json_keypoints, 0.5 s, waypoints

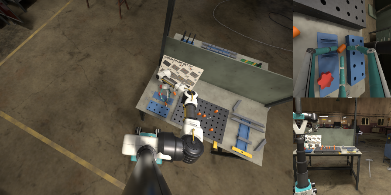R 467 -160 869, -63 -17 -76, -59 74 33, 38, tips 0 -25 200, 22 13 199, -21 12 200. Base. Camera 32 0 2038, 36 4 -93, 11 -99 0
{"arm": {"points": [542.5, -140.3, 960.4, 483.7, -181.5, 860.1, 450.0, -138.8, 878.8], "thumb": [0.0, -25.3, 199.5], "index": [21.9, 13.0, 199.3], "middle": [-21.5, 12.3, 199.6]}, "base": [0.0, 0.0, 0.000]}

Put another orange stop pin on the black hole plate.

{"arm": {"points": [525.0, -141.7, 931.9, 466.2, -183.6, 831.8, 432.0, -141.3, 850.8], "thumb": [0.0, -27.2, 200.2], "index": [20.9, 12.0, 199.3], "middle": [-21.8, 12.7, 199.6]}}
